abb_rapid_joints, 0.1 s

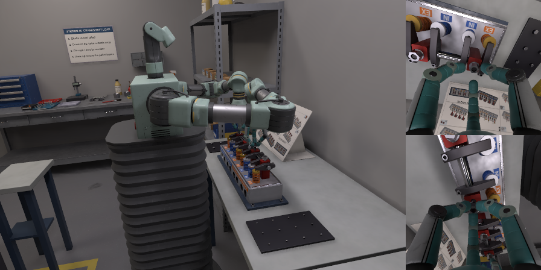R joints 84 23 -82 113 -134 121 94, 424 -53 194, 0 0 -100, -71 71 0, 11, tips 0 -13 146, 11 7 145, -13 7 146. L joints 75 39 -68 120 -145 136 161, 423 170 201, 0 0 -100, -69 72 0, 31, tips 0 23 147, 21 -12 147, -21 -12 147. Torso joints 461. Base. Camera 34 -1056 625, 15 93 -34, 98 -18 -6
T_ROB_R: MoveAbsJ [84.5,22.6,-81.8,113.1,-133.9,120.7,93.6], vmax, fine, tool0;
T_ROB_R: g_MoveTo 11.1;
T_ROB_R: Set_thumb [0.0,-13.1,145.8];
T_ROB_R: Set_index [11.2,6.9,145.5];
T_ROB_R: Set_middle [-12.6,7.1,145.7];
T_ROB_L: MoveAbsJ [75.5,38.9,-67.8,120.2,-144.8,136.0,161.2], vmax, fine, tool0;
T_ROB_L: g_MoveTo 31.3;
T_ROB_L: Set_thumb [0.0,23.0,147.2];
T_ROB_L: Set_index [20.6,-12.1,147.0];
T_ROB_L: Set_middle [-20.9,-11.8,146.9];
Set_torso [460.6];
Set_base [0.0,0.0,0.0];

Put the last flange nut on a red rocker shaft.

T_ROB_R: MoveAbsJ [83.8,22.6,-82.1,113.1,-134.5,120.1,93.7], vmax, fine, tool0;
T_ROB_R: g_MoveTo 0.0;
T_ROB_R: Set_thumb [0.0,1.8,138.0];
T_ROB_R: Set_index [-7.2,-3.9,133.8];
T_ROB_R: Set_middle [5.7,-4.6,134.4];
T_ROB_L: g_MoveTo 31.7;
T_ROB_L: Set_thumb [0.0,23.8,146.8];
T_ROB_L: Set_index [20.5,-12.2,146.6];
T_ROB_L: Set_middle [-21.1,-11.8,146.5];
